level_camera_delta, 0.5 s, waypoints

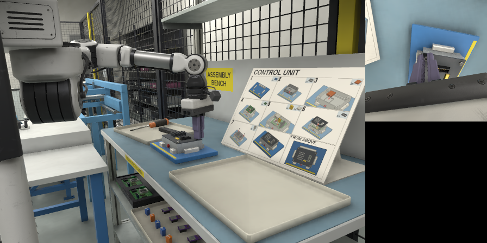R 42 230 896, 0 100 0, -65 0 -76, 7. Base. Camera 1145, -1 20 98, 100 5 0

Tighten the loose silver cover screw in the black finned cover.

R500500499500639500493 B500500500
